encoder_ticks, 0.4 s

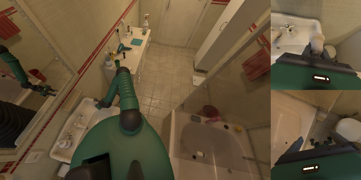R joints 83 50 -10 135 -29 -18 25, 46 -512 1013, 1 -18 -98, -100 -9 0, 110. L joints 82 89 -34 115 3 -48 55, -224 560 948, -50 47 -73, 71 70 -3, 35. Torso joints 909. Base. Head 75 58. Camera 48 66 1881, 14 51 -85, 97 -26 0
2994,2622,1931,3584,1713,1848,2334,110,2983,3058,1659,3359,2086,1505,2678,35,909,0,0,2048,2901,2712

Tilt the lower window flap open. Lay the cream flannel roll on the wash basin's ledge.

2993,2622,1931,3584,1714,1848,2335,110,3070,3137,1634,3217,2187,1543,2691,33,909,0,0,2048,2900,2712
